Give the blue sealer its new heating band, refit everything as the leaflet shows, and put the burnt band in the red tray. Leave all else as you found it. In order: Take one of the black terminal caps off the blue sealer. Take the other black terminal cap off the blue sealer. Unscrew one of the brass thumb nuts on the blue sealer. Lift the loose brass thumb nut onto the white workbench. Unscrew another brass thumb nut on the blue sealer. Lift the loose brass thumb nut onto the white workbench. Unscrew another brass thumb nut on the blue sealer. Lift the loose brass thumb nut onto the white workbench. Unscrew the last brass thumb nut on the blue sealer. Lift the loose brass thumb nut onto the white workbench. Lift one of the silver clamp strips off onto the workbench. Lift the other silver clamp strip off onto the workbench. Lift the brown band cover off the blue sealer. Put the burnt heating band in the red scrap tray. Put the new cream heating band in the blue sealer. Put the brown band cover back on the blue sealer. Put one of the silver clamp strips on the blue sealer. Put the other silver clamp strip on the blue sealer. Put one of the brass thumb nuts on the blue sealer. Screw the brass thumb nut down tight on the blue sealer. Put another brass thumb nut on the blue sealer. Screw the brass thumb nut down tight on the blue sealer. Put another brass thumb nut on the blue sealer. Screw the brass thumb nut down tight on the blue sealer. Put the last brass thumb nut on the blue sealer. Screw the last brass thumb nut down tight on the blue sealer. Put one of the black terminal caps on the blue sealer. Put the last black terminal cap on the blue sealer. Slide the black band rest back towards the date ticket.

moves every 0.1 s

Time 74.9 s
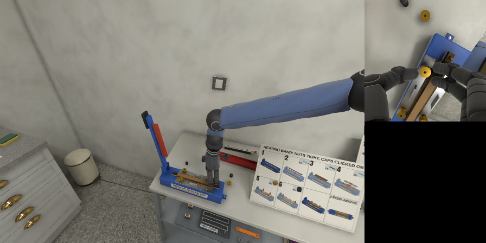C533 R536671383500600500496500400025t500475659i515523660m485523660e624536345

R499499500501544500500
R499499499500543500500e502506500
R499499498500545500500
R498498499500547500500e505511499
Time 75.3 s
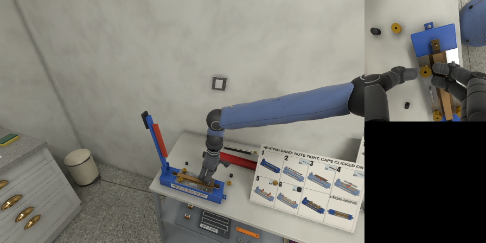C533 R536671383500600500433500426025t500475659i515523660m485523660e626539345

R499499499500547500500
R499499499500547500500e505514499
R499500499500546500500
R499499500500546500500e504512499
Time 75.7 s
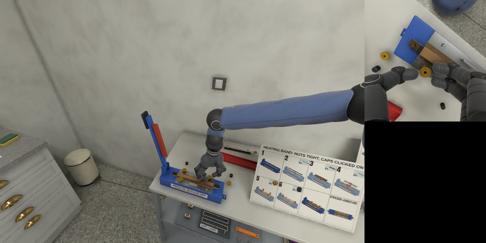C533 R536671383500600500401500489025t500475659i515523660m485523660e628545344

R499499499500546500500
R499498499500546500500
R499499499500546500500e503511499
R498499499500546500500
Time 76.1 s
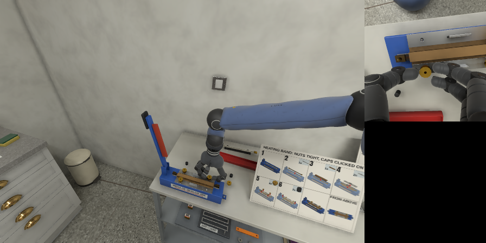C533 R536671383499600500413500550025t500475659i515523660m485523660e629549344

R498498499500546499500
R499499499500545499500
R499499499501546500500e504510498
R499499499501534500500
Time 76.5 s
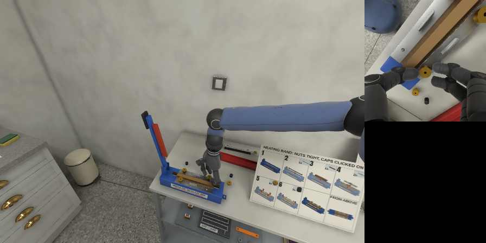C533 R536671383500600500473500596025t500475659i515523660m485523660e630554344

R499499499500514500500
hold
R499499499500500500500
hold
Rt500501500i500499500m500499500
Rt500505500i500495500m500495500
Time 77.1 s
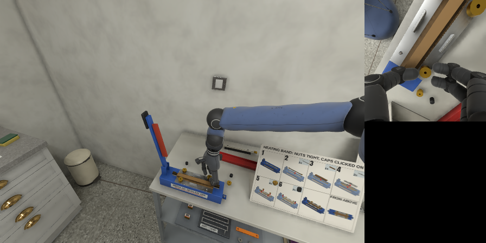C533 R536671383500600500479500598024t500476659i515523660m485523660e631555343

hold
Rt500504500i500495500m500495500
Rt500503500i500495500m500495500
Rt500498500i500495500m500495500
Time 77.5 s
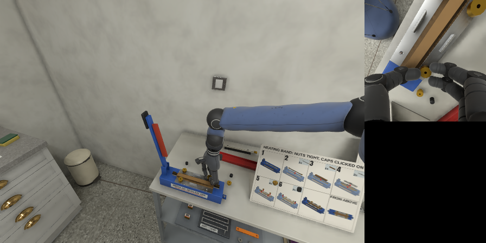C533 R536671383500600500479500598014t500480659i515516660m485516660e631555344

Ri500495500m500495500
Ri500498500m500501500
Rt500504499i500498499m500499499
Rt500507497i500497498m500497498
Rt500509496i500495497m500495497
Rt500505497i500496497m500496498
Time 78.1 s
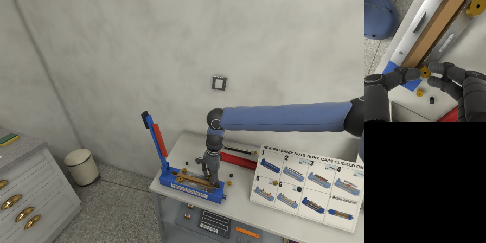C533 R536671383500600500479500598013t500480659i515515660m485515660e631555343

hold
R499499499500487500500
R499499499500468500500i500496498
R499498499500456500500e497490501
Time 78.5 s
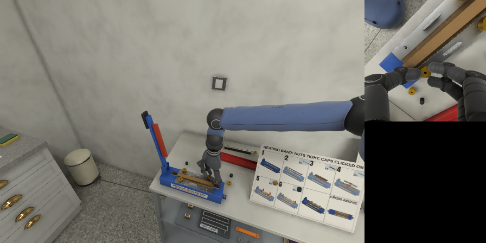C533 R536671383500600500449500586013t500480658i515515660m485515660e631554343

R499498499500453500500t500506497i500495497m500495497
R499499499500453499500m500494497
R499499500500453499500t500507497i500494497e495490502
R499498500500453500500
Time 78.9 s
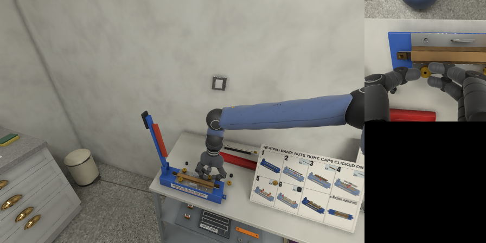C533 R536671383500600500405500530012t500480658i515515660m485515660e629548344

R499498499500453500500
R499499499500453500500e496488501
R498499499500452500500
R498499499500453500500
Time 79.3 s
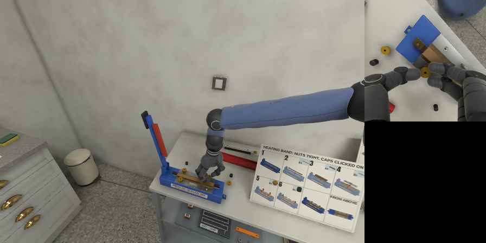C533 R536671383500600500409500458012t500480659i515515660m485515660e627543345

R499499499500453500500e495489501
R499499499500453500500
R498499499500453500500
R498499499500453500500e494488501
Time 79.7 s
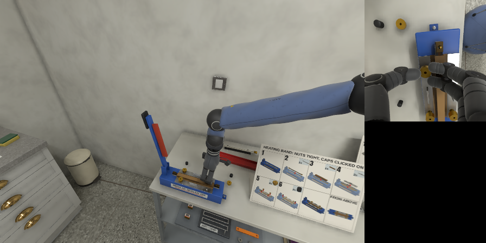C533 R536671383500600500452500412012t500480659i515515660m485515660e625538345

R498498499500453499500
R499498499500453499500
R499499499500453500500e493488501
R499499499500453500500
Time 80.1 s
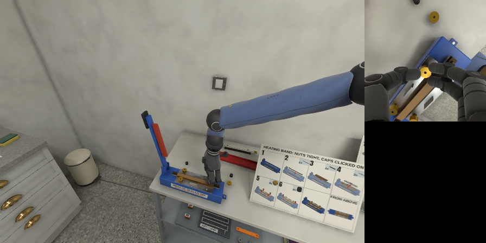C533 R536671383500600500532500405012t500480659i515515660m485515660e622531345

R499498499500453500500
R499498499500453500500e491488501
R499499499500453499500
R499498499500453499500
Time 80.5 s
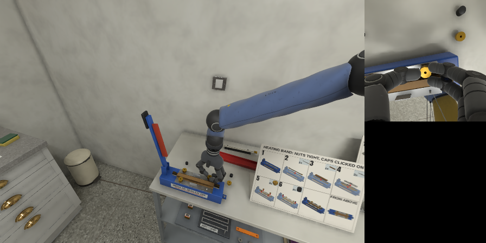C533 R536671383500600500587500451012t500480659i515515660m485515660e618524346

R499498499500453500500e492487500
R499498499500453500500
R499498499500453500500
R499498500500453499500e488486501
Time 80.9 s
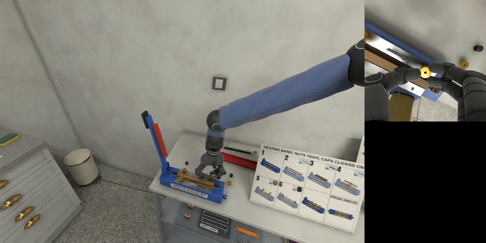C533 R536671383500600500598500521012t500480659i515515660m485515660e614518346

R500498500500453499500
R499498500500452500500e488485500
R500498500500453500500
R500499500500468500500
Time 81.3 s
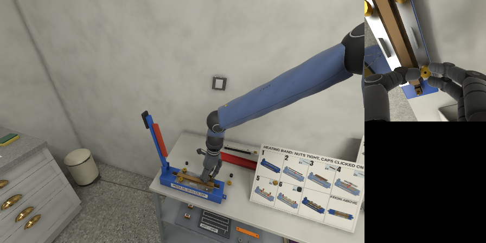C533 R536671383500600500561500579012t500480659i515515660m485515660e608511346

R500499500500488499500
hold
hold
R499499500500502500500t500504498i500497498m500496498
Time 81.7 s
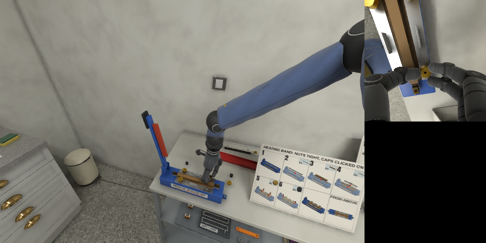C533 R536671383500600500556500583012t500480659i515515660m485515660e607510346

R500499500500504500500t500501500i500499500m500499500e510510500
R500499500501509500500t500499500i500501500m500501500
R500499500501516500500t500497500i500503500m500503500
R499499500500530500500t500496500i500505500m500505500
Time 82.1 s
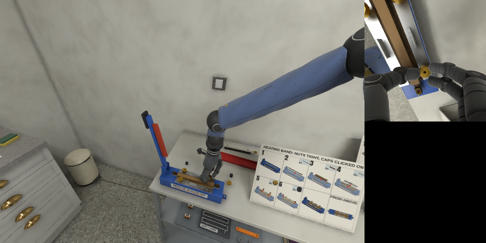C533 R537670383500600500571500570016t500478659i515516660m485516660e610513346

R498499499500543500500t500494500i500508500m500507500
R498499499500548500500t500497500m500506500
R499499499500549500500t500499500e512516500
R499499498500549500500t500501500
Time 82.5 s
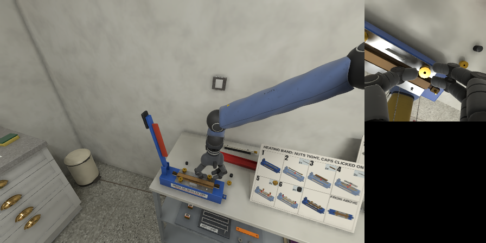C533 R536671383500600500600500503026t500474659i515523660m485523660e615520346

R498498499501549500500
R499499499500548500500e510518500
R499499499500548500500
R499499499500548500500
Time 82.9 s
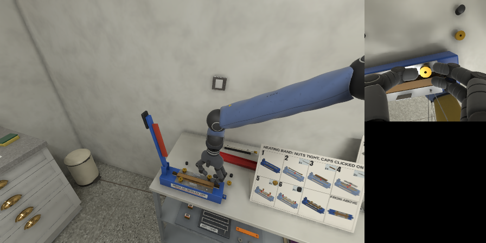C533 R536671383499600500575500434026t500475659i515523661m485523660e620527345

R499500499500548499500e508516500
R499499499500547499500
R498499500500546500500e505513500
R499499499500547500500
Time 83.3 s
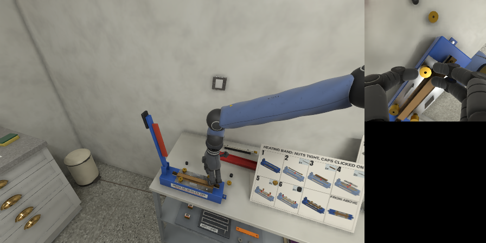C533 R536670383500600500512500401026t500475659i515523661m485523660e623533345

R499499499500547500500
R500499499500546500500
R499499499500546500500e506514499
R498499499500546499500
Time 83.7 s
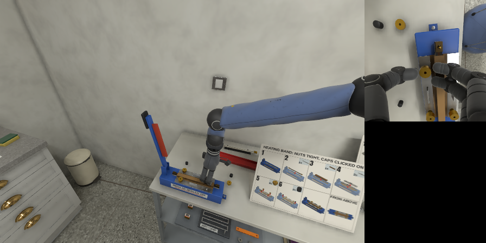C533 R536671383499600500443500418026t500475659i515523661m485523660e626540345

R498499499500547499500
R498499499500547500500e505515499
R500499499501546500500
R499499499501546500500e503512499
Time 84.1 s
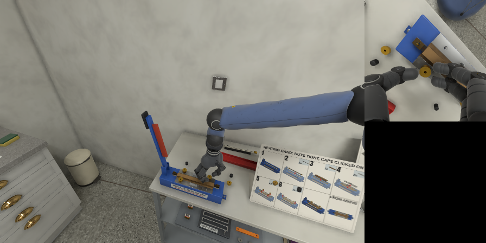C533 R536671383500600500403500476026t500475659i515523661m485523660e628545344

R499499499500547500500
R499498500500546500500
R499499499500546500500e503511499
R499500499500546500500
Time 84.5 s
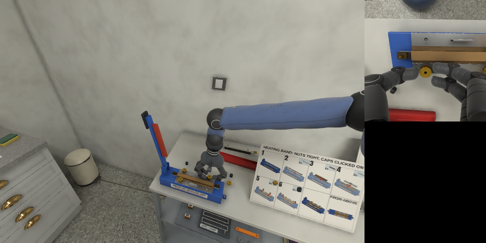C533 R536671383500600500411500547026t500475659i515523661m485523660e630550344

R498499499500546500500
R498499498500547500500
R499499499500546500500
R499499500500546500500
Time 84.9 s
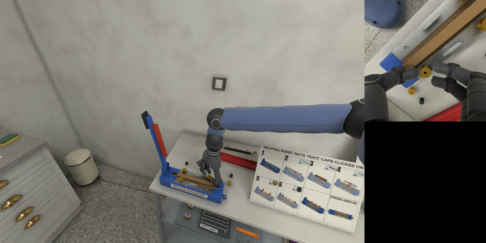C533 R536671383499600500464500593026t500475659i515523661m485523660e631557343

R499499499500536499500
R499499499500516499500
Re500494499
R499498499501500500500e501493500
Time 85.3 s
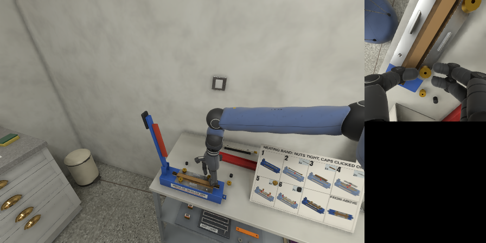C533 R536671383500600500487500599026t500475659i515523661m485523660e631559343

hold
hold
Rt500506500i500494500m500495500
R499499500
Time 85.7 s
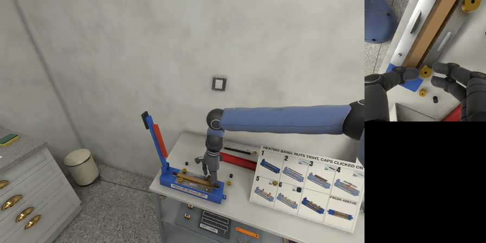C533 R536671383500600500487500599021t500478659i515521661m485521660e631558343

Rm500495500
Rt500499500i500494500m500495500
Rt500498500i500494500m500495500
Ri500494500m500495500
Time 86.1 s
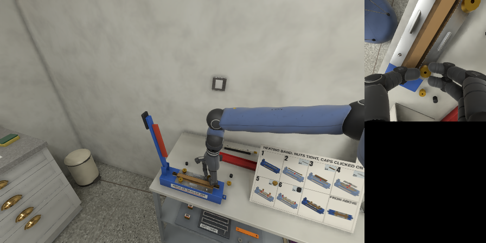C533 R536671383500600500487500599014t500479659i515514661m485515660e631558343

Ri500494500m500495500
Rt500501500i500499499m500499500
Rt500503499i500498498m500499499
Rt500506497i500496496m500497497
Rt500507496i500494496m500495497
Ri500493496m500494497
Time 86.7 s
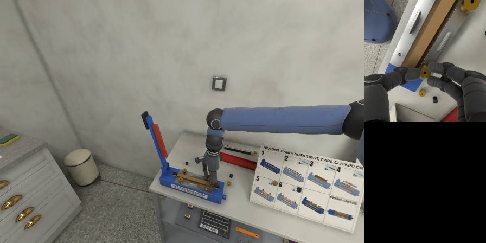C533 R536671383500600500487500599012t500480658i515514661m485514660e631558343

R499499499500489500500t500507497
R499499499500469500500
R499499499500457500500e498491500
R499499499499454500500
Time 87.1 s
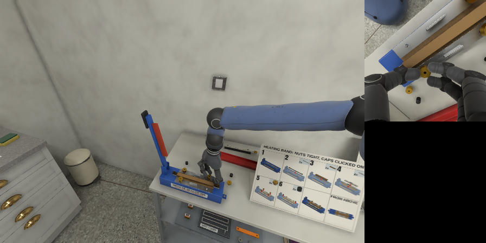C533 R536669383500600500442500581012t500480658i515514661m485514660e631553344

R499498499499454499500
R499499499500453499500e497489502
R499499499500453500500
R499499499500452500500
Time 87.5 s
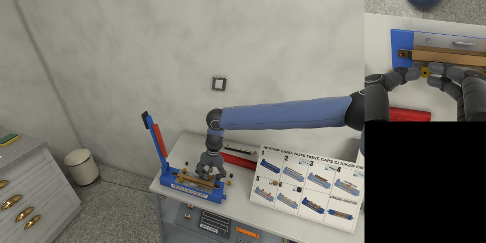C533 R536671383500600500402500522012t500480659i515514661m485514660e629550344

R499499499500452500500e499490500
R499499499500452500500
R499499499500452500500e496489501
R499499499500452500500
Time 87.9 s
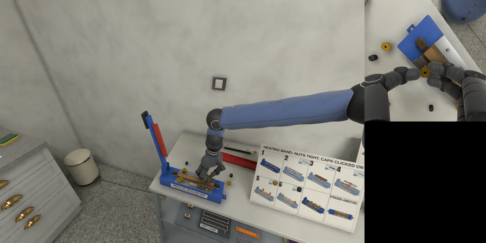C533 R536671383500600500414500450012t500480659i515514661m485514660e628545345

R499499499500453500500
R499499500500453500500e495489501
R499499500500453499500
R499499500500452499500
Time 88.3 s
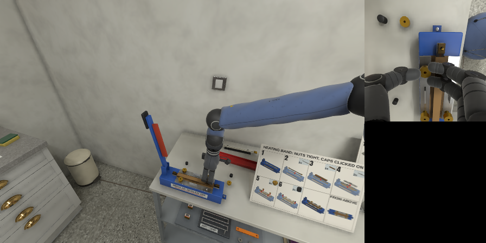C533 R536671383500600500470500405012t500480659i515514661m485514660e625539345

R499499500500452500500e493486501
R499499500500453500500
R499498500500452500500
R499499500500452500500
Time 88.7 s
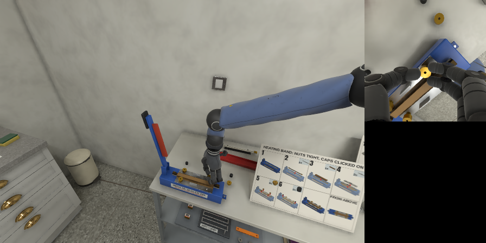C533 R536670383500600500542500409012t500480659i515514661m485514660e623532345

R499499499500452500500e492486501
R499498499500452499500
R499498500500452499500
R499498500500452500500
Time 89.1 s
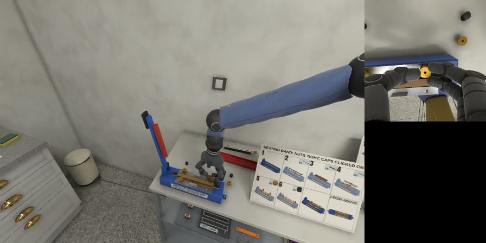C533 R536671383500600500592500462012t500480659i515514661m485514660e619526346

R499499499500452500500e490487501
R499499499500452500500
R499498500500453500500
R499498499500453499500e488486501
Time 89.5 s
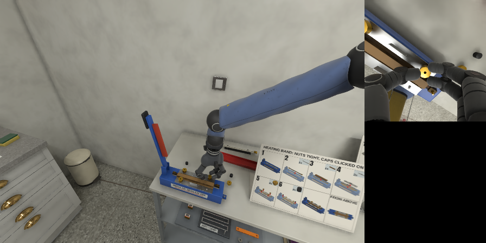C533 R536671383500600500597500526012t500480659i515514661m485514660e615519346

R499498499500453499500
R499499500500452500500e486486501
R499498500500463500500
R499498499500483500500
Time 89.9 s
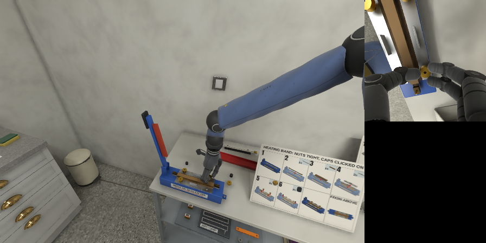C533 R536670383500600500558500582012t500480659i515514661m485514661e609512346

hold
hold
hold
hold
R499499499500501500500t500503498i500496498m500497498
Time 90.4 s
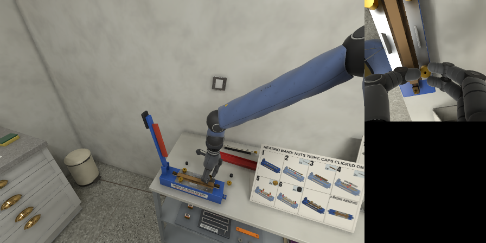C533 R536670383500600500557500582012t500480659i515514661m485514661e609512346

R499499500500503500500t500499500i500499500m500499500
R499499499500508499500t500498500i500502500m500502500
R499499499500516499500t500497500i500504500m500503500e507511501
R499499499500529500500t500496500i500505500m500505500e522528500
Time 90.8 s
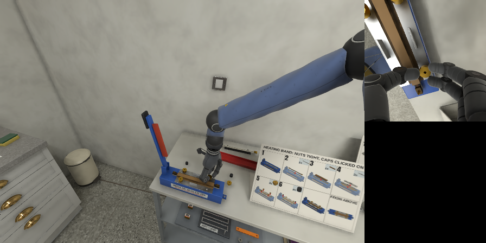C533 R537670383500600500572500569016t500477659i515516661m485516661e611514346

R499499499501542500500t500495500i500509500m500508500
R500499499501547500500t500498500
R498499499500548500500i500504499
R498499499500548500500t500501500
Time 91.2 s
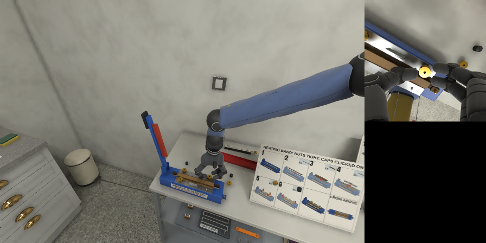C533 R536671383500600500599500513026t500474659i515523661m485523661e619525346

R498499499500548500500e508516500
R499499499500548500500
R499499500501548499500
R499499499500548499500
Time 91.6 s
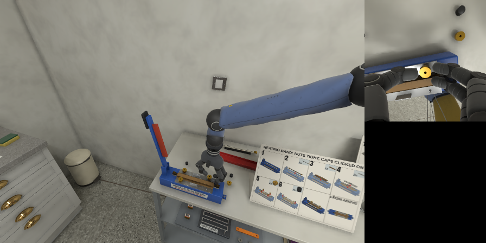C533 R536671383500600500576500435025t500475659i515523660m485523661e622532345

R499499499500548500500e507515499
R499499499501547500500
R499499499501545500500e505512499
R499499499500543500500e501504500
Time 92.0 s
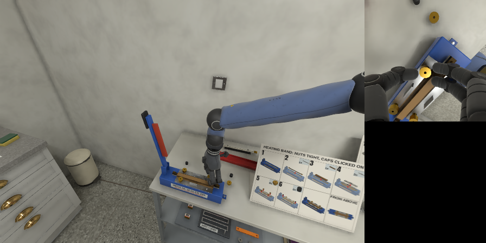C533 R536670383500600500515500401025t500475659i515523660m485523661e625537345

R498499499500544500500
R498498500500546500500e503510500
R499499499500547500500
R499499499500548500500
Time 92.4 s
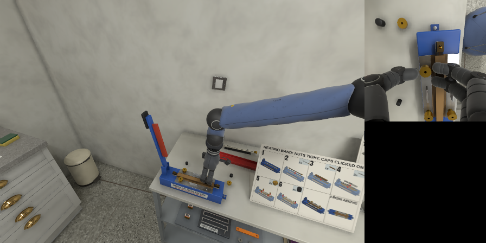C533 R536670383500600500446500416025t500475659i515523660m485523661e627540345

R499500499500548500500
R499499499500548500500e504513499
R499499499500546500500
R499499499500529499500
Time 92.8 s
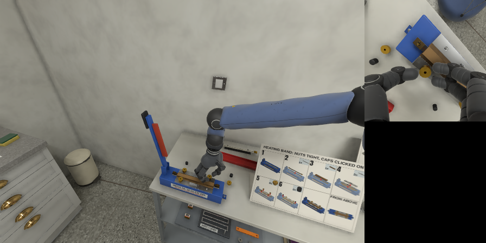C533 R536670383500600500405500470025t500475659i515523660m485523661e629546344

R499499499500510499500
hold
hold
R499498499t500504500i500497500m500496499
Rt500506500i500495500m500494499
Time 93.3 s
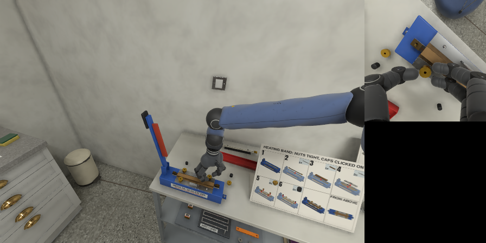C533 R536670383500600500404500474022t500477659i515522660m485522660e628547344

Ri500495500
Rt500504500i500495500m500495500
Rt500498500i500495500m500495500
Ri500495500
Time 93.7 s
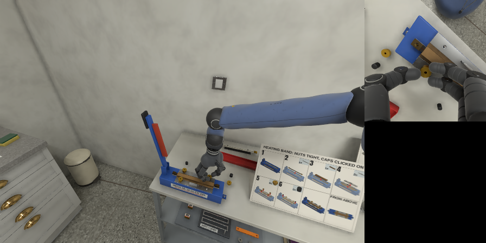C533 R536670383500600500404500473014t500479659i515516660m485515660e628547344

Ri500495500m500495500
Rt500501500i500499500m500499500
Rt500505498i500498498m500498499
Rt500508496i500496497m500497497
R500499499500498500500t500508496i500495497m500495497
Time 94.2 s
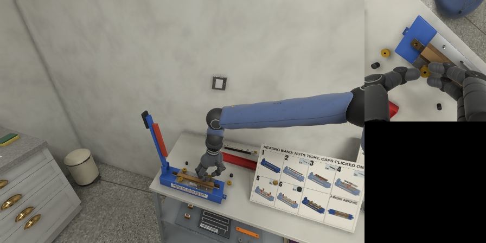C533 R536670383500600500404500473013t500479659i515515660m485514660e628547344

R499499499500481500500t500508496i500493497m500494497
R499499499500462500500m500493497e499491500
R499499499500454500500
R499499499500452500500e495487501
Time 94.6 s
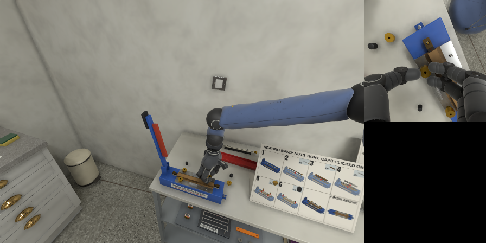C533 R536670383500600500427500432012t500480659i515515660m485514660e628543345

R499499499500453500500
R499499499500453500500
R499499499500452500500
R499499500500452500500e494486501
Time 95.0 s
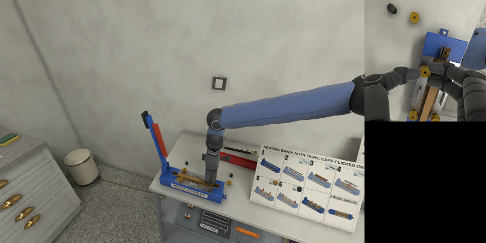C533 R536670383500600500492500400012t500480659i515515660m485514660e626538345

R499499500500452499500
R499499499500453499500
R499499500500453500500
R499499500500452500500e495486500
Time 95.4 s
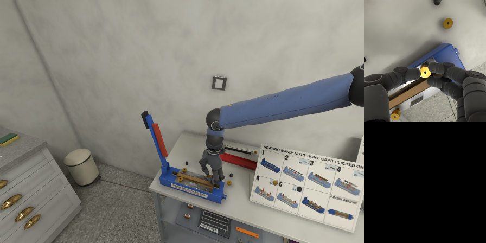C533 R536670383500600500561500421012t500480659i515515661m485514660e623531345

R499499499500452500500
R499499500500453500500
R499499500500452500500e491487501
R499499499500452500500
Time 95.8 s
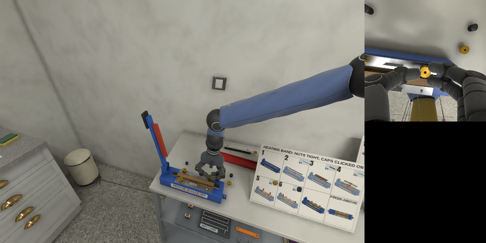C533 R536670383500600500599500483012t500480659i515515661m485514660e618524346

R499499499500453500500
R499499499500453500500
R499499499500452500500e488485501
R499499499500452499500
